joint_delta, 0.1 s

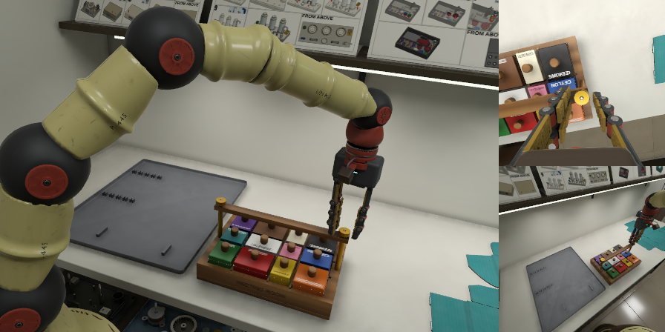R joints 19 17 21 74 0 67 -34, 639 -204 1038, 1 0 -100, 26 -97 0, 37. Torso joints 146. Base. Camera -55 -549 1545, 65 61 -45, 71 -70 6

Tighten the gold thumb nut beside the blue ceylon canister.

R500501500499500501503500 B500500500
